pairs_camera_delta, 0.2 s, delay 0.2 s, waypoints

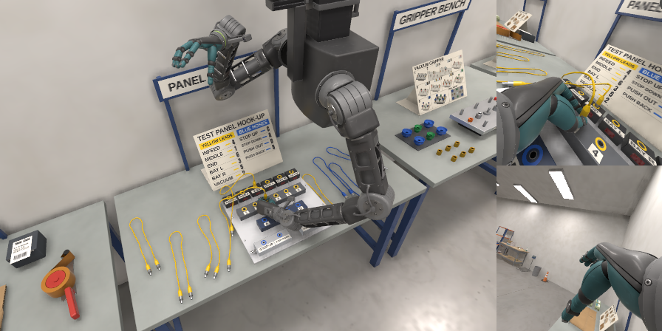R -152 -272 863, -24 97 -6, -59 -19 -78, 96, tips 15 -12 123, 21 106 124, 4 106 125, -13 107 122. L 80 156 1368, 5 -23 97, 100 5 -4, 1, tips 17 -35 124, 17 -57 126, 7 -45 63, -10 -43 55. Base. Camera 1109, -9 -73 -68

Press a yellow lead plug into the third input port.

R: position x=+0 y=+0 z=+0 rotation rx=+0.3 ry=+0.2 rz=-0.3 | L: position x=+8 y=+14 z=+10 rotation rx=-0.6 ry=-1.0 rz=+1.2 grip=-1 thumb thumb_x=+2 thumb_y=-33 thumb_z=-17 index index_x=+6 index_y=+35 index_z=-20 middle middle_x=+0 middle_y=+0 middle_z=+0 ring ring_x=+0 ring_y=+0 ring_z=+0 | base forward=+0 left=+0 turn_left=+0.0
